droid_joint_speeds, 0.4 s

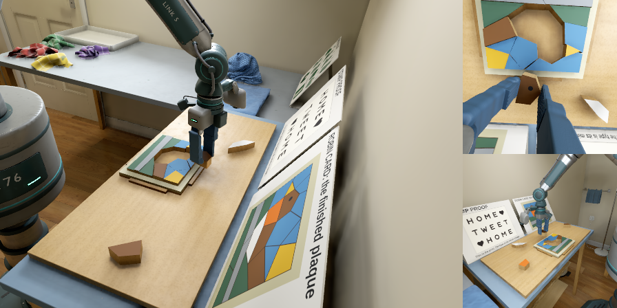R joints -36 44 97 0 39 36, 500 343 82, 0 0 -100, -1 100 0, 36. Torso joints 255. Camera 887 -199 554, -41 71 -58, 83 55 9

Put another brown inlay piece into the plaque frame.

[-0.05, -0.06, 0.12, 0.00, -0.05, 1.09, 0.64, 0.000]
